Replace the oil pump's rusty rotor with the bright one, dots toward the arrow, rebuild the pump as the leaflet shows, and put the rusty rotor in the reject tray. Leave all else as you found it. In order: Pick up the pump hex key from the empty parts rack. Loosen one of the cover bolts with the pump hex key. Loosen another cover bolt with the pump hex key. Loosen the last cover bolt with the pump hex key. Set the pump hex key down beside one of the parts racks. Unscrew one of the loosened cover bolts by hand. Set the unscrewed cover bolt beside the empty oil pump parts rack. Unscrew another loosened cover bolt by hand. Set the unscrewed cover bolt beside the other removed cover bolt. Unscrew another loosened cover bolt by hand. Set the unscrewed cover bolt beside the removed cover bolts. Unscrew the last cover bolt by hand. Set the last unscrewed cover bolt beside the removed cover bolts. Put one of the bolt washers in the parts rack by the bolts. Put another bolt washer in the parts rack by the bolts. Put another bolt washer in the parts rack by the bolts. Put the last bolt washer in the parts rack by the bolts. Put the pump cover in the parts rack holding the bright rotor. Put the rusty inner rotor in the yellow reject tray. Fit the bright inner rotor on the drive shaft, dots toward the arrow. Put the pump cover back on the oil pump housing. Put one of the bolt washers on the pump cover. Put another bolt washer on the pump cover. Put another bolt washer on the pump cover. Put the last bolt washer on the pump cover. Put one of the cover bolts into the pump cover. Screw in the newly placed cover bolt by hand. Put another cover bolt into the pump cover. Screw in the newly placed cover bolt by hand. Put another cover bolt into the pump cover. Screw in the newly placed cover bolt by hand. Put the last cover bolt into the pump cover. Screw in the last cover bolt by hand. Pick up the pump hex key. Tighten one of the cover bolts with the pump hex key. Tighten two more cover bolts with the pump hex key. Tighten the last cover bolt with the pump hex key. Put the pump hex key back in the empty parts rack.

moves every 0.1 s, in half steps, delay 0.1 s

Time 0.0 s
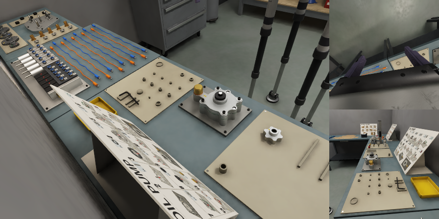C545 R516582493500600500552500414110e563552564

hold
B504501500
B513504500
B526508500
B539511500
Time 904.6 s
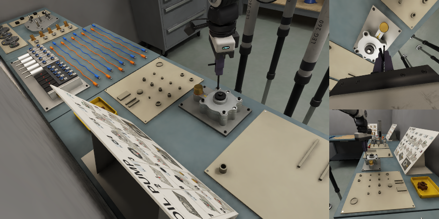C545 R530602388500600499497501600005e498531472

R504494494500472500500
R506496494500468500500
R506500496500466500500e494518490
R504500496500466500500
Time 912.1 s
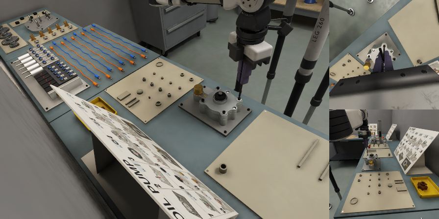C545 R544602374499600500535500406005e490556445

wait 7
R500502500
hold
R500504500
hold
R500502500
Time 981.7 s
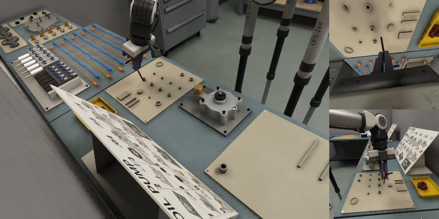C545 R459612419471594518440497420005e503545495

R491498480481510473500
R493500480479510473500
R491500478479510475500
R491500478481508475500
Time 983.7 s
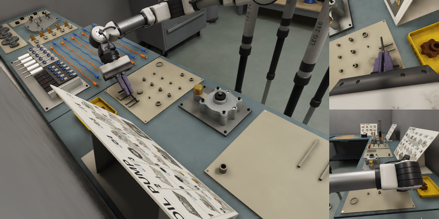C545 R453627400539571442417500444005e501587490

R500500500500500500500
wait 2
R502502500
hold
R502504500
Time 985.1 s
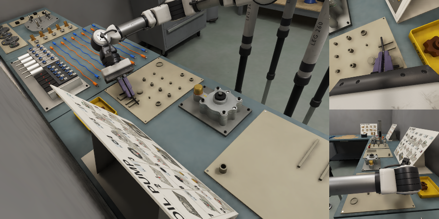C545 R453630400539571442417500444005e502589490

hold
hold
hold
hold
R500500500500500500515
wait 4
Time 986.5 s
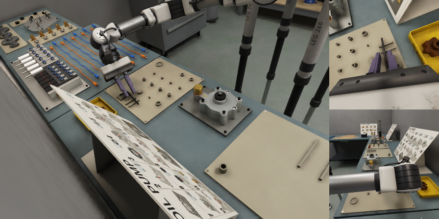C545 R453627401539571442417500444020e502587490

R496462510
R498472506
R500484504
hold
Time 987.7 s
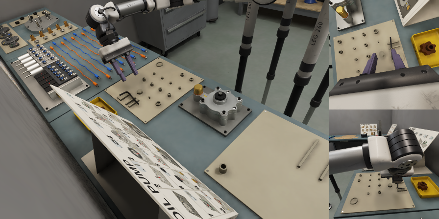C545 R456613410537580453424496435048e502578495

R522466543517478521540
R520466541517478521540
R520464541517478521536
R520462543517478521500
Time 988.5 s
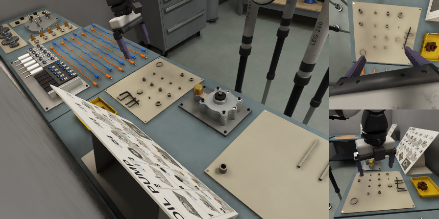C545 R464597428516598485452495412110e509559507

R515466537515482519500e527444521
R511472532515484515500e529434517
R509478524510486512500
R509486516506490508500
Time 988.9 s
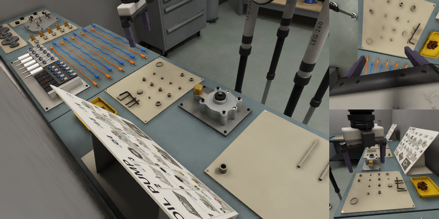C545 R467590436503600498465499406110e514547511

R504492508504496504500
hold
hold
R500500500500500500500
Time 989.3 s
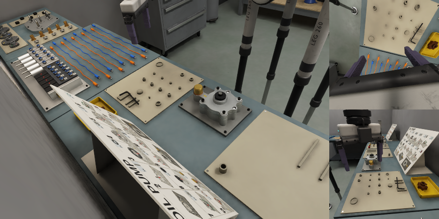C545 R468589437501600500468500405110e516544512

hold
hold
hold
hold
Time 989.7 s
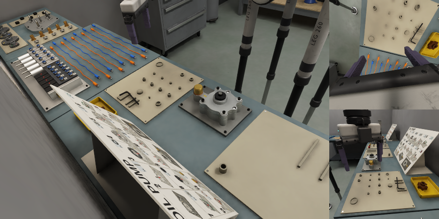C545 R468589437501600500468500405110e516544512

hold
hold
hold
hold
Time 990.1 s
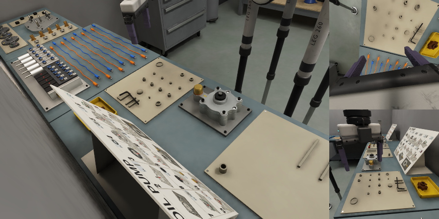C545 R468589437501600500468500405110e516544512

done
